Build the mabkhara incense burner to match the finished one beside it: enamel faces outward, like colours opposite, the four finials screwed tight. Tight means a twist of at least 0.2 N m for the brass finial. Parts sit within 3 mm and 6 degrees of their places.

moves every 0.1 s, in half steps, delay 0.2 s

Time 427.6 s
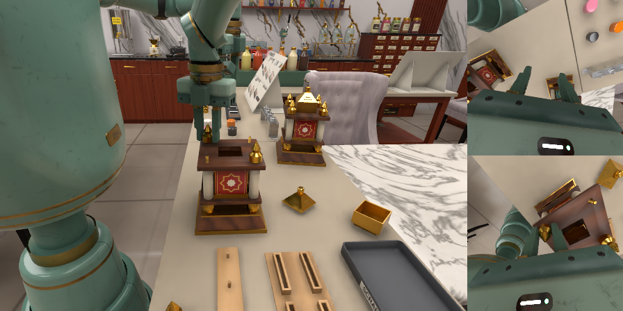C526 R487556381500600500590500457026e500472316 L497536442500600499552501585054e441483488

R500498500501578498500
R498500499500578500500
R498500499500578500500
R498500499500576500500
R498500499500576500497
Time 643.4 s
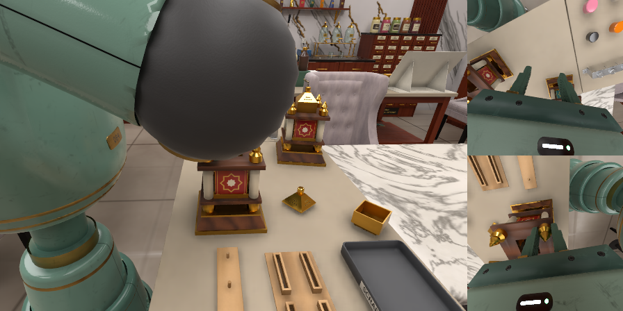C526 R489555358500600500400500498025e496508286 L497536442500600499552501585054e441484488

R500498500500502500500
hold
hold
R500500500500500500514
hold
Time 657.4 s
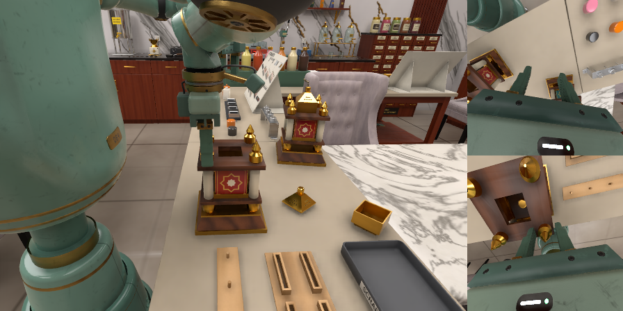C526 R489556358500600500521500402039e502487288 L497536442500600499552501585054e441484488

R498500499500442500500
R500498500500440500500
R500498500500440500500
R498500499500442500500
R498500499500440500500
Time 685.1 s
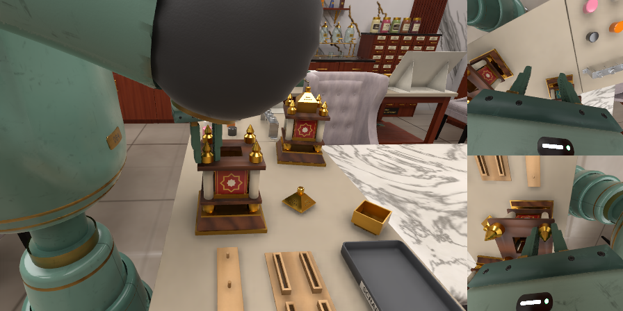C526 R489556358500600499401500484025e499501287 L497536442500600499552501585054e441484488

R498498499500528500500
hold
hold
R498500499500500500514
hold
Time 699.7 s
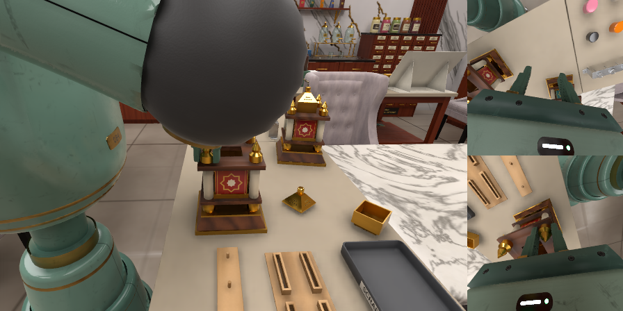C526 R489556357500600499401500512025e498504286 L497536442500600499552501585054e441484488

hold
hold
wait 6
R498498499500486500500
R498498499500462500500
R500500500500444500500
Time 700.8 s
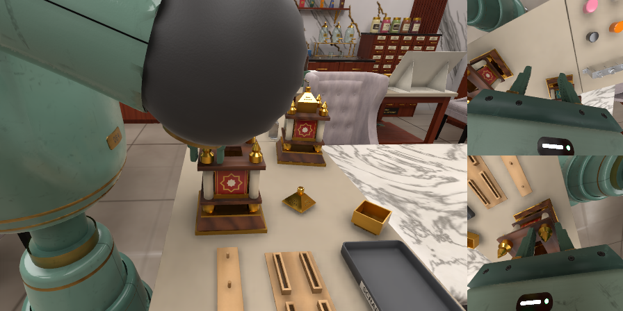C526 R489556357500600499401500510039e498503286 L497536442500600499552501585054e441484488

R500500500500440500500
R498498499500440500500
R498498499500440500500
R500500500499440502500
R500500500499440502500
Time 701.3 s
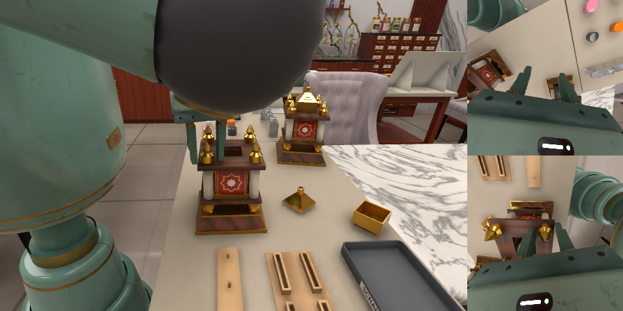C526 R489556357501600499409500458039e500497287 L497536442500600499552501585054e441484488

R500500500500442500500
R500498500500442500500
R499498497500440500500
R500498500502440501500
R500500500502440501500
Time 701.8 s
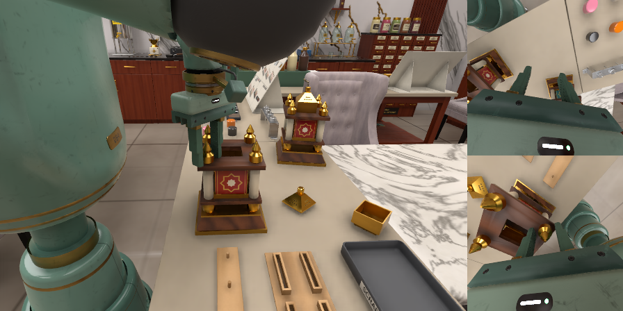C526 R489556357501600498447499415039e502491288 L497536442500600499552501585054e441484488

R498500499499442502500
R498498499499442502500
R500498500500442500500
R500500500500440500500
R498500499500440500500
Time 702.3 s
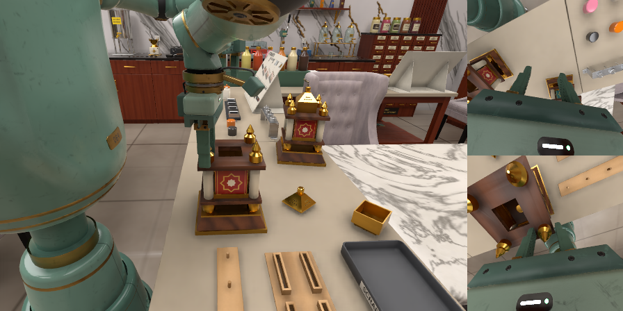C526 R489556357500600499502499400039e503485289 L497536442500600499552501585054e441484488

R498498499500442500500
R500498500500440500500
R500498500500440500500
R499500502502442501500
R500500500501442503500
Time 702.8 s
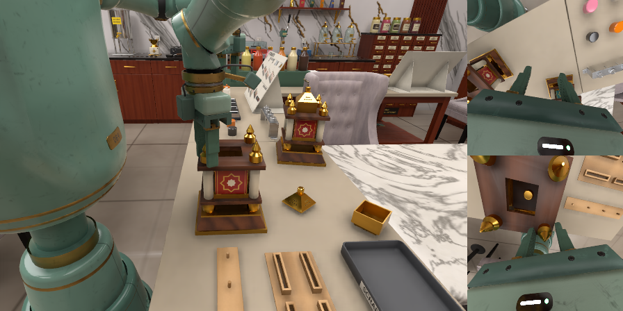C526 R489556357501600499557499418039e503480290 L497536442500600499552501585054e441484488

R500498500499440502500
R500498500500440500500
R498500499500440500500
R498498499500440500500
R498498499500454500500
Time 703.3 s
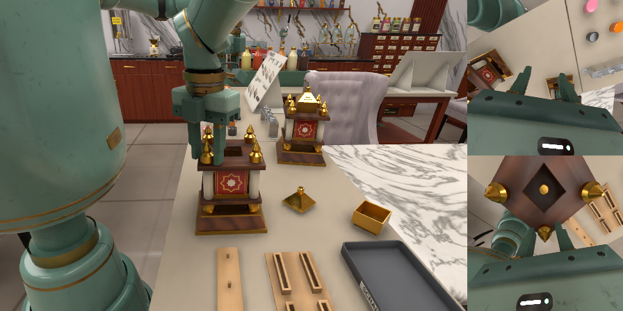C526 R489556358500600499593499462039e503475292 L497536442500600499552501585054e441484488

R500500500500480500500
hold
hold
hold
hold
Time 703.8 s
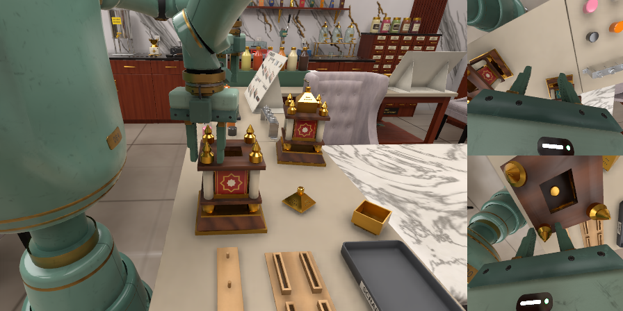C526 R489556358500600499599499488039e503473293 L497536442500600499552501585054e441484488

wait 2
R498498499500500500497
R498498499500500500497
R500500500500500500497
R500500500
R500500500500500500497
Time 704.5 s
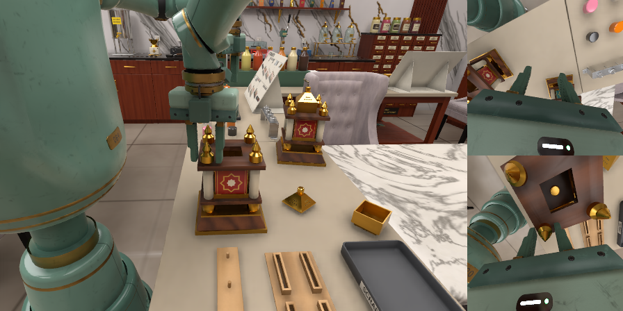C526 R489556358500600499599499488033e503473293 L497536442500600499552501585054e441484488

hold
R498498499500500500497
hold
R500500500500500500497
R500500500
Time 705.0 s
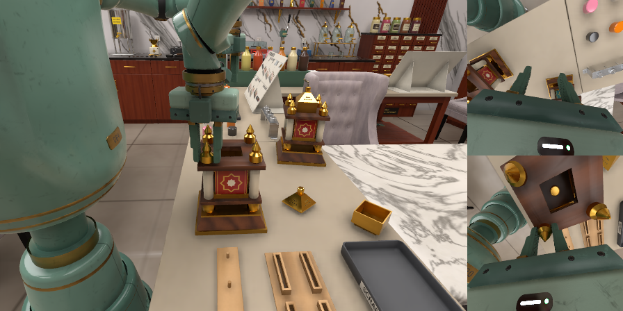C526 R489556358500600499599500488027e503473293 L497536442500600499552501585054e441484488

R500500500500500500497
hold
R500500500500500500497
R500500500500500500497
R500500500500500500497
R500500500500500500497
R500500500500500500497
R500500500500500500497
R500500500500500500497
hold
hold
R500500500500500500497
R500500500500500500497
hold
R500500500500500500497
R500500500500500500497
R500500500500500500497
R500500500500500500497
R498500499500500500497
R500500500500500500497
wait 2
R500500500500508500500
R498500499501520498500
R498500499501526498497
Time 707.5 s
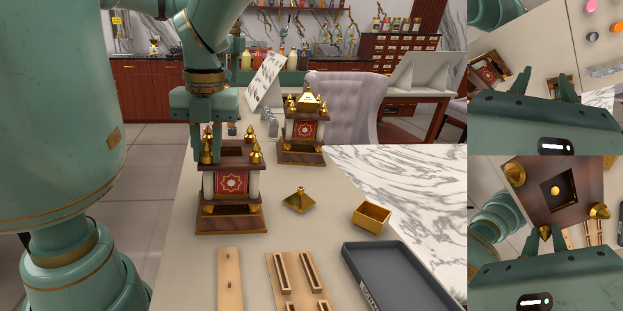C526 R489556358500600499599500486025e503473293 L497536442500600499552501585054e441484488

R500500500500530500500
R500500500500530500500
R500500500500530500500
R500498500500530500500
R500498500500530500500
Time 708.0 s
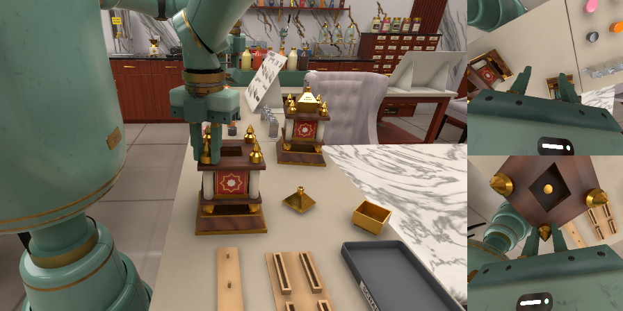C526 R489556358500600499591499459025e503476292 L497536442500600499552501585054e441484488

R500498500500530500500
R500498500500530500500
R500498500500530500500
R500498500500530500500
R500498500501530498500
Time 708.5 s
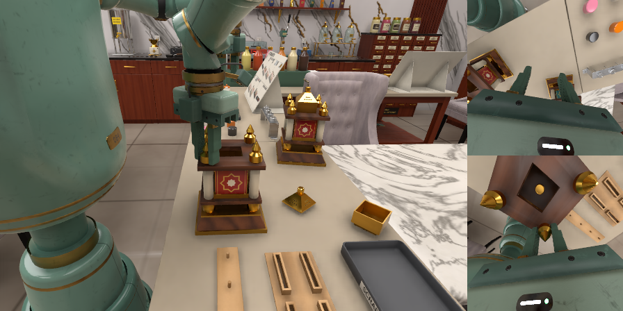C526 R489556358500600499576499435025e503478291 L497536442500600499552501585054e441484488

R500498500501530498500
R500498500500530500500
R500498500500530500500
R500498500498530499500
R500500500498530499500
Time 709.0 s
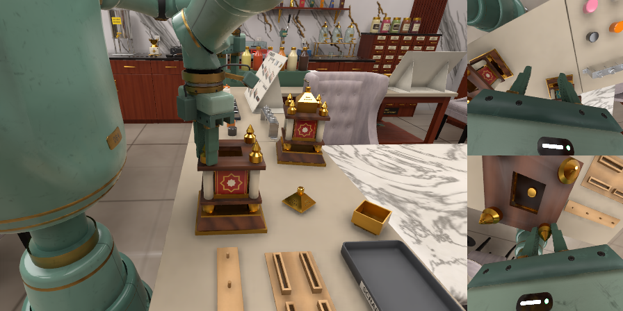C526 R489556358500600500554499416025e503481290 L497536442500600499552501585054e441484488

R500500500500522500500
R500500500500510500500
hold
hold
R500500500500504500500
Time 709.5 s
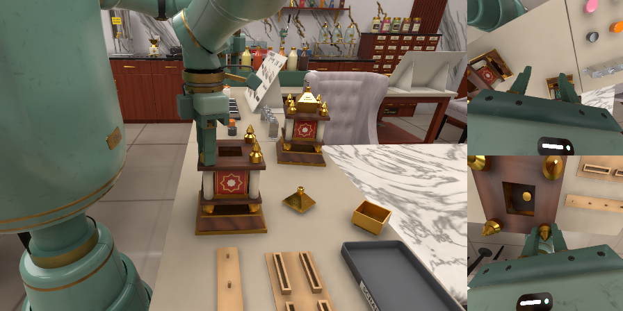C526 R489556358500600499539499408025e503482290 L497536442500600499552501585054e441484488

R500500500500530500500
R500498500501558498500
R500498500499570497500
R500498500498572499500
R500498500500572500500
R500500500500572500500
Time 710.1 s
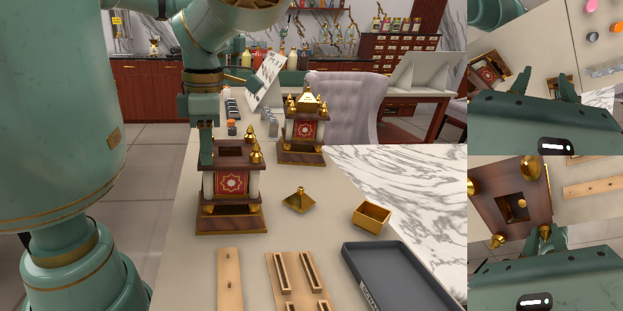C526 R489556358501600499496499400025e502487289 L497536442500600499552501585054e441484488

R500500500500572500500
R498500499500572500500
R498500499500572500500
R498500499500572500500
R498500499500572500500
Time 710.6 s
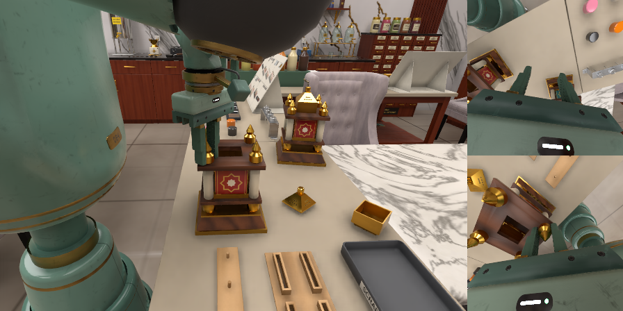C526 R489556358500600499433499426025e501494287 L497536442500600499552501586054e441484488

R500500500500572500500
R500500500501572498500
R498500499501572498500
R498500499500568500500
R498500499500542500500
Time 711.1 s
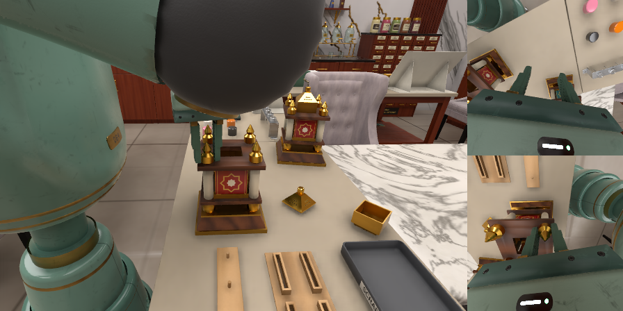C526 R489556358500600499401500486025e499501287 L497536442500600499552501585054e441484488

hold
hold
R498500499500500500515
R498500499500500500514
hold
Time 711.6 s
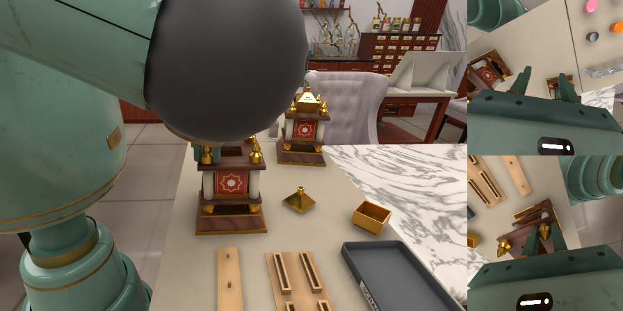C526 R489556358500600499401500512025e498503287 L497536442500600499552501585054e441484488

R500498500
hold
hold
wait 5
R500500500500486500500
R498500499500462500500
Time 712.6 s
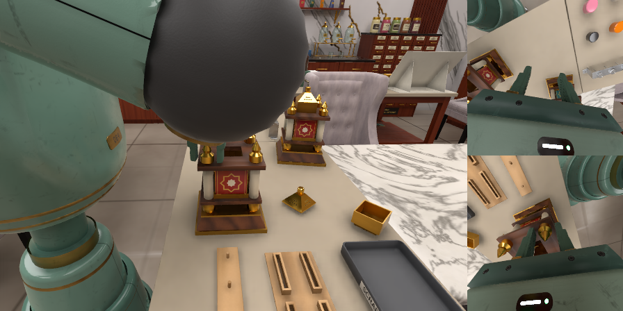C526 R489556358500600499401500512039e498503287 L497536442500600499552501585054e441484488

R498500499500446500500
R500498500500440500500
R501498498500438500500
R501498498500440500500
R498500499499442502500
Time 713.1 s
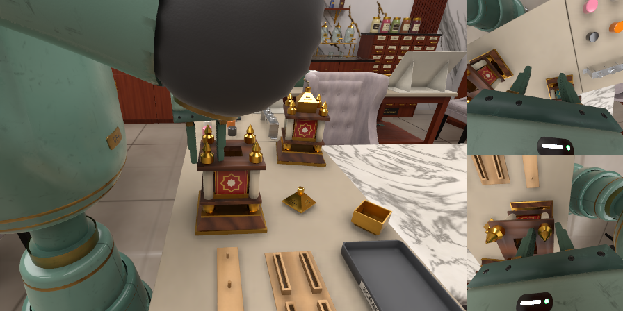C526 R489556358501600499407500464039e500498287 L497536442500600499552501585054e441484488

R498500499499440502500
R500498500500440500500
R500498500502440501500
R498500499500442500500
R498500499500442500500
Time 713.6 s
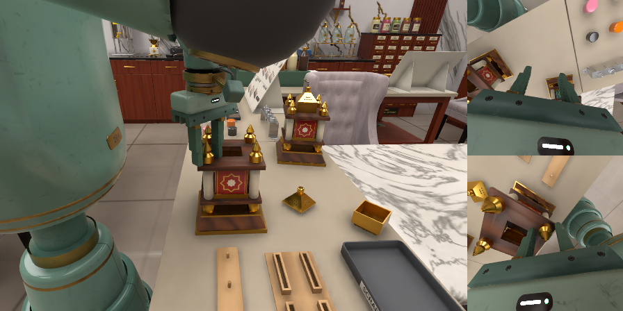C526 R489556358500600499442499418039e502492287 L497536442500600499552501585054e441484488

R500498500500440500500
R500498500499440502500
R498498499499442502500
R498498499500442500500
R498500499502440501500
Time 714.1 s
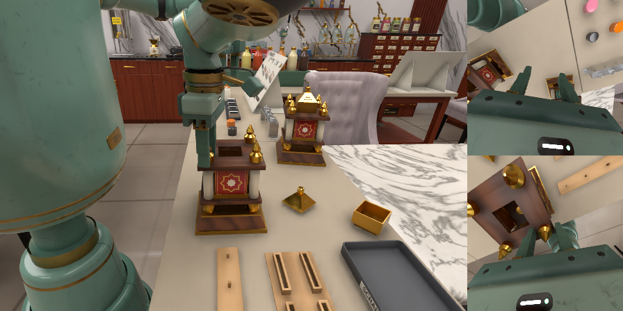C526 R489556357500600499496499400039e503486289 L497536442500600499552501585054e441484488

R500500500502440501500
R500500500500442500500
R500498500500440500500
R500498500500440500500
R498498499500440500500
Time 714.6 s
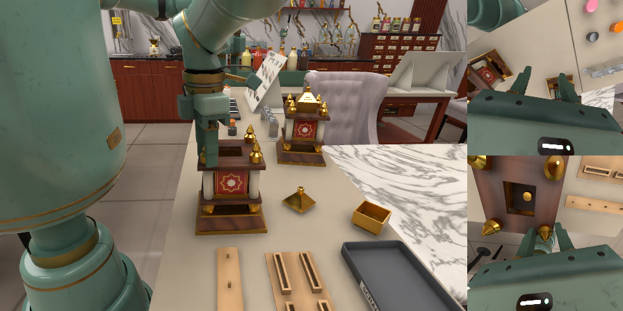C526 R489556358501600499551499414039e503481290 L497536442500600499552501585054e441484488

R498500499500440500500
R500500500499440502500
R500498500499442502500
R497498501500442500500
R498498499500440500500
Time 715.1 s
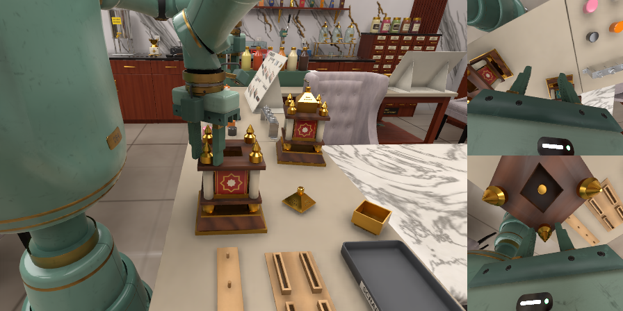C526 R489556358500600499590499457039e503476292 L497536442500600499552501585054e441484488

R498500499500454500500
R500500500502478501500
R500500500
hold
hold
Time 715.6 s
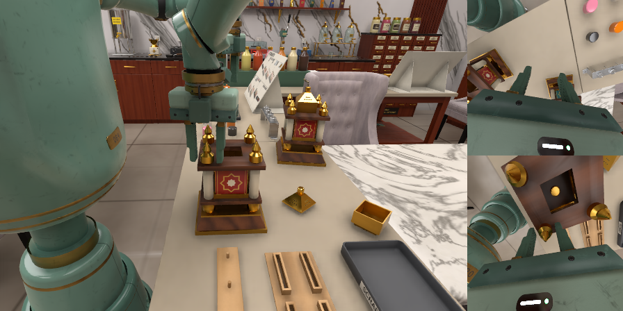C526 R489556358500600500599500489039e503473293 L497536442500600499552501585054e441484488

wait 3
R500498500500500500497
R500498500500500500497
hold
R498500499500500500497
hold
R500500500500500500497
hold
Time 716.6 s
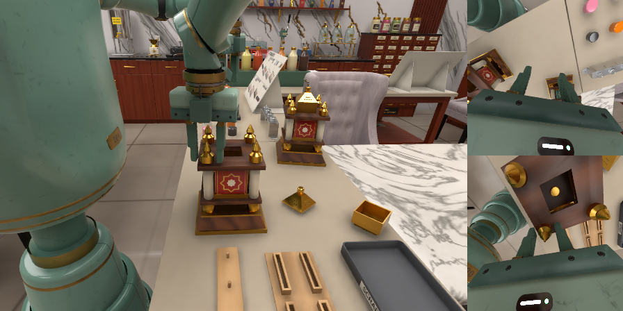C526 R489556358500600500599500488036e503473293 L497536442500600499552501585054e441484488

R497498501500500500497
hold
R500500500498500499497
hold
R500500500500500500497
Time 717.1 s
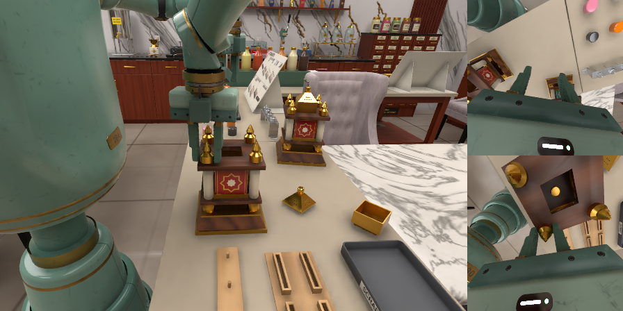C526 R489556358500600499599500488027e503473293 L497536442500600499552501585054e441484488

hold
R498498499500500500497
hold
R498498499500500500497
R498498499500500500497
R498498499500500500497
R498498499500500500497
R498498499500500500497
R498498499500500500497
R498498499500500500497
R498498499500500500497
R498498499500500500497
R498498499500500500497
R498498499500500500497
R498498499500500500497
R498498499500500500497
R498498499500500500497
hold
hold
R500498500500500500497
R500498500500500500497
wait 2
R500498500500518500500
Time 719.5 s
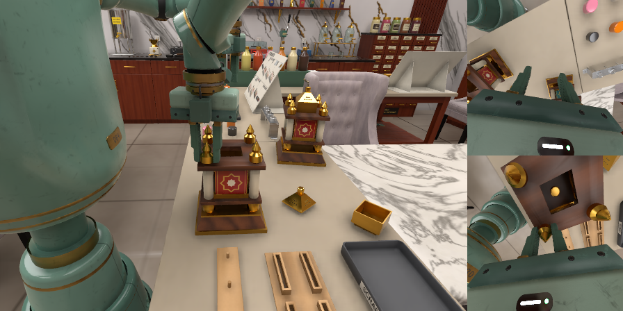C526 R489556358500600499599500488025e503473293 L497536442500600499552501585054e441484488

R500498500501550498500
R500498500501572498500
R500498500501578498500
R500498500501576498500
R500498500501576498500
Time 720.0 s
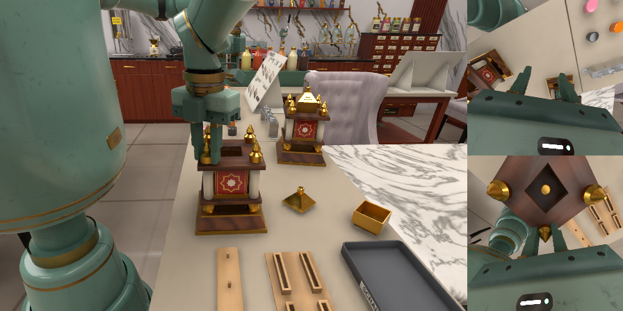C526 R489556358500600499583499444025e503477292 L497536442500600499552501585054e441484488

R500498500500578500500
R500498500500578500500
R500498500500578500500
R498498499501578498500
R498498499499576497500
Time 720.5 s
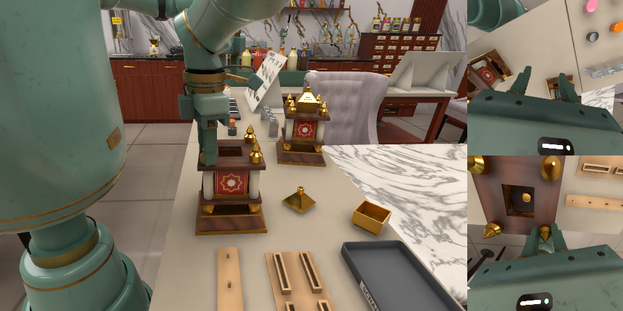C526 R489556358500600499522499402025e503484289 L497536442500600499552501585054e441484488

R498500499500576500500
R498500499500578500500
R498500499500578500500
R498500499500578500500
R498500499500566500500
